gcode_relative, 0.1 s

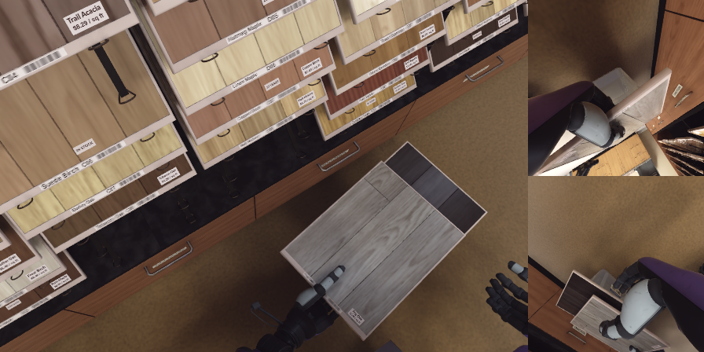R 338 -632 421, 97 14 -18, -18 -2 -98, 106, tips 26 16 217, 37 148 219, 7 148 220, -22 149 213, -49 153 191. L 628 -222 323, 20 -93 30, -6 29 95, 13, tips 28 -69 216, 38 -109 221, 7 -108 221, -22 -105 213, -48 -100 191. Camera 533 125 1899, 30 -19 -93, -53 -85 0

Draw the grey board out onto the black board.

T1 G91 G1 X0.0 Y0.0 Z0.0 A0.0 B0.0 C0.0 S106.2
T2 G91 G1 X-0.3 Y0.0 Z-6.7 A0.0 B0.0 C0.0 S0.0
